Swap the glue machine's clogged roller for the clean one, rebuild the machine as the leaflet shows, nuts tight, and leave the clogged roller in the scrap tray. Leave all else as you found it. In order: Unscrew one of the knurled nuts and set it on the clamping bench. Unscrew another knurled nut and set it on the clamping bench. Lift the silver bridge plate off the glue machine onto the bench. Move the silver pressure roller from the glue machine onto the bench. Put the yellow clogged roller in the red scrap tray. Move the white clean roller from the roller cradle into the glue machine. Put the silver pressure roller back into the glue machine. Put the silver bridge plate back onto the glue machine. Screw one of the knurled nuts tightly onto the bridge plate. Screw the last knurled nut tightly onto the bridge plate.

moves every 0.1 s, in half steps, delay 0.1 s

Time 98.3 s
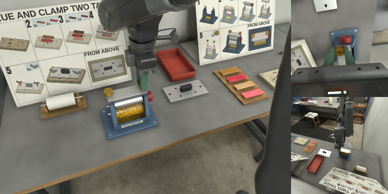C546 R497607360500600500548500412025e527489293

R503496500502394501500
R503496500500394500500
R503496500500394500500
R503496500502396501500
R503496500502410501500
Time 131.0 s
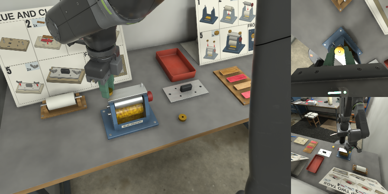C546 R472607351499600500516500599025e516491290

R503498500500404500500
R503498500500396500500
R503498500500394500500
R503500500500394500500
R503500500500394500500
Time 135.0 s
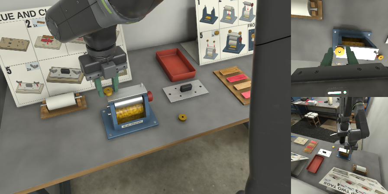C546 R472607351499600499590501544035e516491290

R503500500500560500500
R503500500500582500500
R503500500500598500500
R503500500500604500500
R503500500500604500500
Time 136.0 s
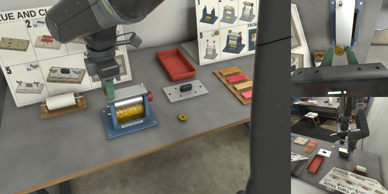C546 R472607351500600501525501403035e516491289

R503500500499604502500
R503500500499604502500
R504500501497606500500
R503500500498606499500
R503500500500606500500
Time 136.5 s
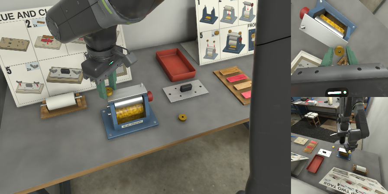C546 R472607351500600500433500425035e516491290

R503500500500606500500
R504500501500606500500
R503500500500606500500
R504500498500606500500
R503500500499604502500
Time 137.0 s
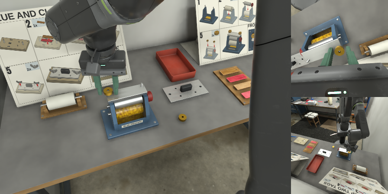C546 R472607351500600500401500515035e516491290

R503500500499604502500
R503500500500606500500
R503500500500606500500
R503500500500606500500
R503500500500606500500
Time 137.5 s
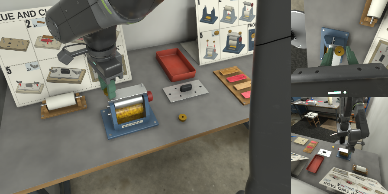C546 R473607351500600499458500591035e516491290

R503500500500606500500
R503500500500602500500
R503500500500588500500
R503500500500568500500
R503500500500540500500
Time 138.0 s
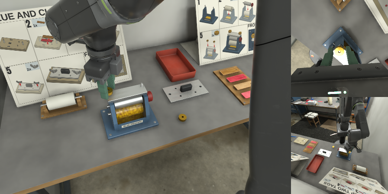C546 R472607351500600500541500591035e516491290

hold
hold
R503500500500498500465
hold
hold
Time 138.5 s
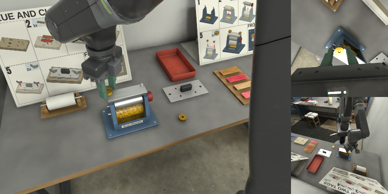C546 R472607351500600500546500589026e516491290

hold
hold
hold
R503500500502488501500
R503498500502472501500
R503498500500454500500
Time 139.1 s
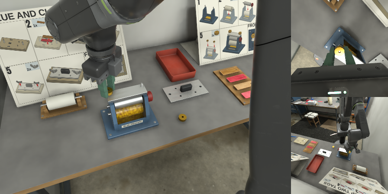C546 R472607351499600500537500593025e516491290

R503498500500438500500
R503498500500420500500
R503498500500404500500
R504500501500396500500
R504500501500394500500
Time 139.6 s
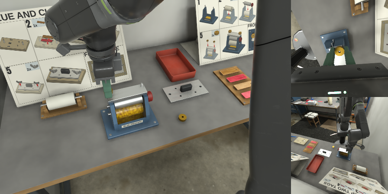C546 R472607351500600500461500592025e516491290

R504500501500394500500
R503500500500394500500
R503500500500394500500
R503500500500394500500
R503500500500394500500
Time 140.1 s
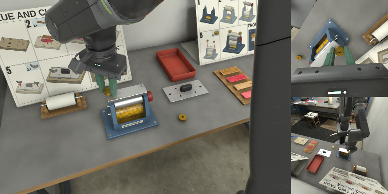C546 R472606351500600500402500518025e516491290

R503500500499394502500
R503500500499394502500
R503500500502394501500
R503500500502394501500
R503500500502394501500
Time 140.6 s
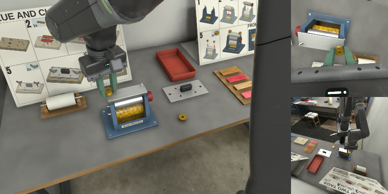C546 R472606351500600500431500428025e516491290

R503500500500394500500
R503500500500394500500
R503500500500396500500
R503500500502396501500
R503500500502394501500
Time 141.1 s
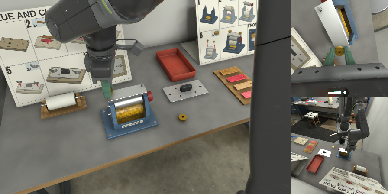C546 R472606351500600500522500402025e516491289

R503500500500394500500
R503500500500394500500
R503500500500394500500
R503500500500394500500
R503500500500394500500
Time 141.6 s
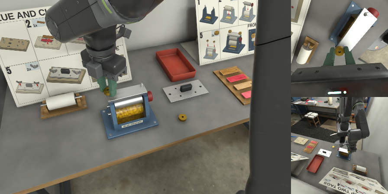C546 R472606351500600500594500465025e516491290

R503500500500394500500
R504500498500398500500
R504500498500412500500
R504500498500430500500
R504500498499460502500
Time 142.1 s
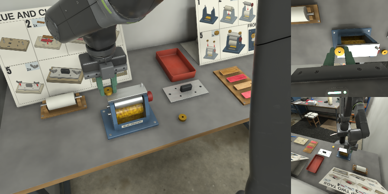C546 R472606351500600500588500548025e516491289

R504500498499486502500
R504500498500498500500
hold
hold
R504500498500502500514
R504500498500502500510
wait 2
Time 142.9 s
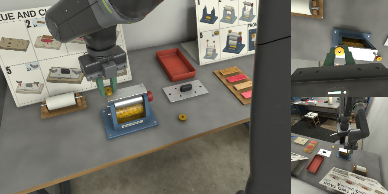C546 R472606351499600500584500554025e516491289

hold
hold
R502500501500502500500
R502500501500514500500
R503500500500528500500
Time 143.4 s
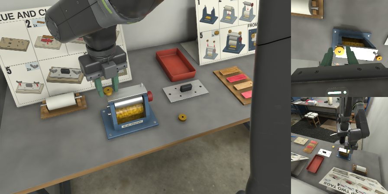C546 R472606351500600500587500550035e516491289

R503502500499544502500
R503500500499560502500
R503500500500582500500
R503500500500598500500
R503502500500604500500
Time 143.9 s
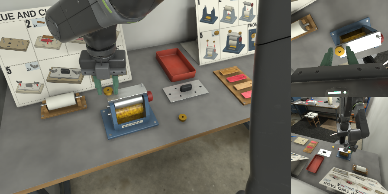C546 R472606351499600500599501487035e516491290

R504500501500604500500
R503500500500604500500
R503500500500606500500
R503500500498606499500
R504500498497606500500
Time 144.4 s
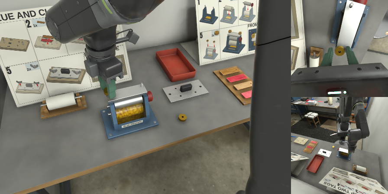C546 R472606351500600500544500410035e516491290

R503500500500606500500
R503500500500606500500
R503500500500606500500
R503500500500606500500
R503500500500604500500
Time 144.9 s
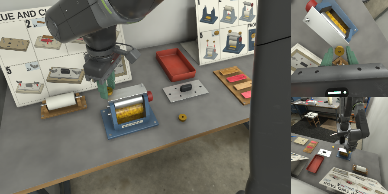C546 R472606351500600500449500414035e516491290

R503500500499604502500
R503500500499606502500
R503500500500606500500
R504500498500606500500
R504500498500606500500
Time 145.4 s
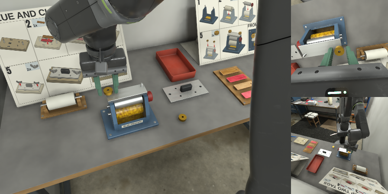C546 R472606351500600500400500495035e516491289

R503500500500606500500
R503500500499606502500
R503500500499606502500
R504500501500604500500
R503502500500604500500
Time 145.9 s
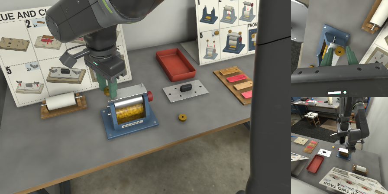C546 R473606351500600500441500581035e516491290

R503502500500606500500
R503500500500606500500
R503500500500602500500
R503500500500588500500
R503500500500570500500
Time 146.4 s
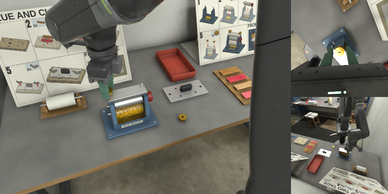C546 R472607351500600500530500595035e516491290

R503500500499540502500
hold
R503500500500502500500
R503500500500500500465
hold
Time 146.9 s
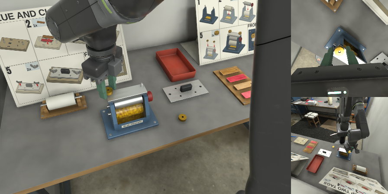C546 R472607351499600499547501588035e516491290

hold
hold
hold
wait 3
R503496500500486500500
R503494500502470501500
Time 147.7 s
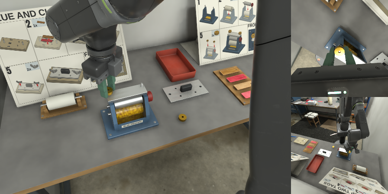C546 R472607351499600499546501589026e516491290

R503494500502454501500
R503494500500438500500
R503494500502420501500
R503494500502404501500
R503494500502396501500
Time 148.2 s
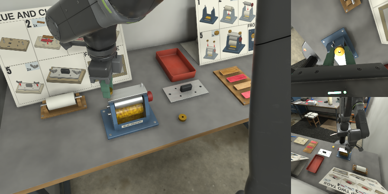C546 R472607351499600499490501599026e516491290

R503494500502394501500
R503494500502394501500
R503494500502394501500
R503494500502394501500
R503494500502394501500
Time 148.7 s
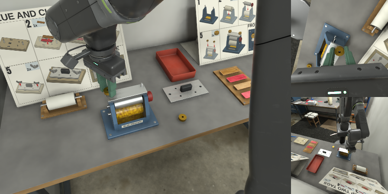C546 R472606351500600499411500546026e516491290

R503494500502394501500
R503494500502394501500
R503494500502394501500
R503494500502394501500
R503494500500394503500
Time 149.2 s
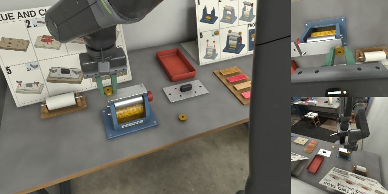C546 R472606351500600500413500451026e516491289

R503494500499396502500
R503494500500396500500
R503494500502394501500
R503496500502394501500
R503496500500394500500
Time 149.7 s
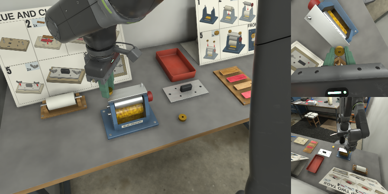C546 R472606351500600500493500400026e516491289

R503496500500394500500
R503496500502394501500
R503496500502394501500
R503496500500394500500
R503496500500394500500
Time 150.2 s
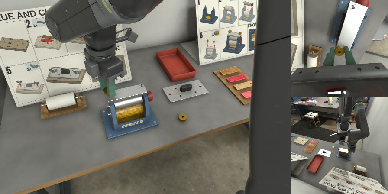C546 R472606351500600500580500439026e516491290

R503496500502394501500
R503496500502394501500
R503496500500398500500
R503496500499412502500
R503496500500430503500
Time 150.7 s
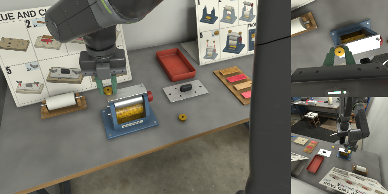C546 R472606351500600500595500531026e516491289

R503496500502460501500
R503496500500486500500
hold
hold
R503496500500500500515
R503496500499500502509
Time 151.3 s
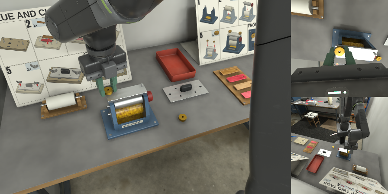C546 R472606351500600500584500554026e516491289

hold
hold
hold
hold
R504502498500504500500
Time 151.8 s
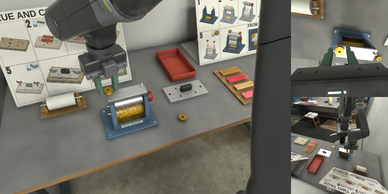C546 R472606351499600499584501554035e516491289

R504502498500514500500
R503502500500528500500
R503502500500544500500
R503502500500560500500
R503500500500582500500
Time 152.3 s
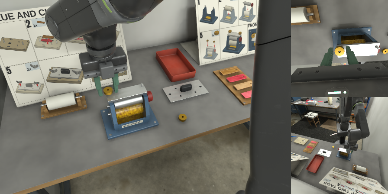C546 R472606351499600500597501524035e516491290

R503500500500598500500
R503500500500604500500
R503500500500606500500
R503500500500606500500
R504500498500606500500
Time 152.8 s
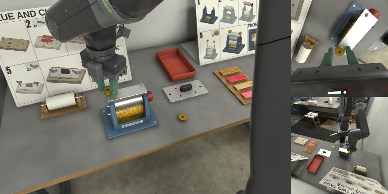C546 R472606351500600500575501434035e516491289

R504500498500606500500
R503500500499606502500
R503500500499606502500
R504500501498606499500
R503500500498606499500
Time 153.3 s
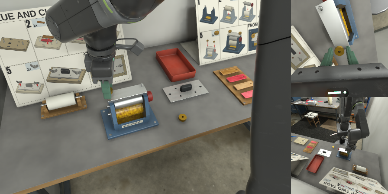C546 R472606351500600500486500401035e516491289

R503500500500606500500
R503500500500606500500
R503500500500606500500
R503500500499606502500
R503500500499606502500
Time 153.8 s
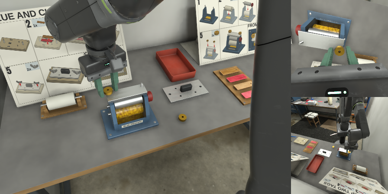C546 R472606351500600500409500458035e516491289

R503500500500606500500
R503500500500602500500
R503500500500588500500
R503500500500570500500
R503500500500540500500
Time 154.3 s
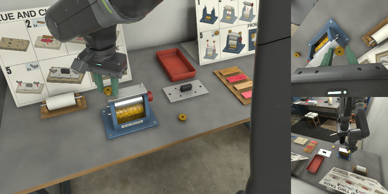C546 R472606351500600500409500541035e516491289

hold
hold
R503500500500500500465
hold
hold
hold
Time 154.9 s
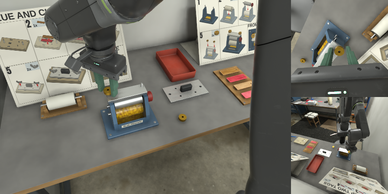C546 R472606351500600500412500547025e516491289

R503500500
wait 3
R503498500500486503500
R503496500500470503500
R503496500500454500500
R503496500500438500500
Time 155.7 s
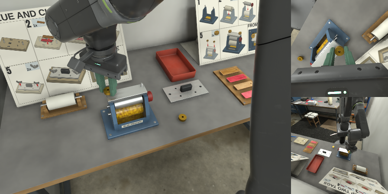C546 R472606351500600500406500533025e516491289

R503496500502418501500
R503496500502404501500
R503496500500396500500
R503496500500394500500
R503496500500394500500
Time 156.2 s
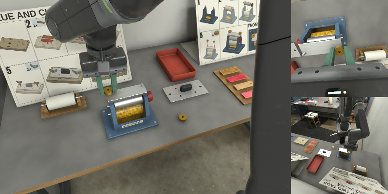C546 R472606351500600500412500452025e516491289

R503496500500394500500
R503496500500394500500
R503496500502394501500
R503496500502394501500
R503496500500394500500
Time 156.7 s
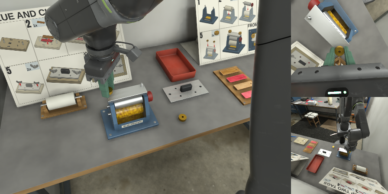C546 R472606351500600500492500400025e516491289

R503496500500394500500
R503498500500394500500
R503502500500394500500
R503502500502394501500
R503500500502394501500
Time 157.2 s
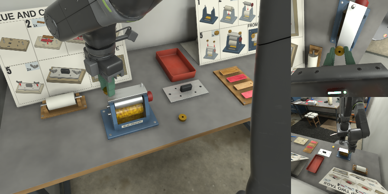C546 R472606351500600500579500439025e516491289

R503500500500394500500
R503500500500394500500
R503500500499396502500
R504500498499410502500
R503500500502430501500
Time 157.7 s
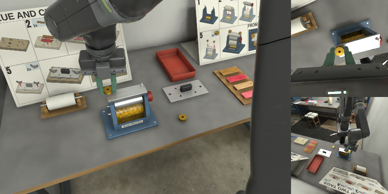C546 R472606351500600500595501531025e516491289

R503500500502462501500
R503498500500488500500
R503500500500498500500
hold
R504498498
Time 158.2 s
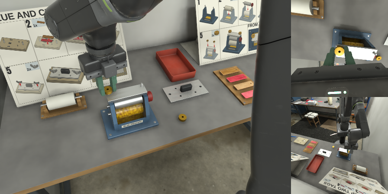C546 R472606351499600500585500553025e516491289

R504488498
R503476497500504500500
R496472486500516500500
R494474473500526500500
R492484467500532500500
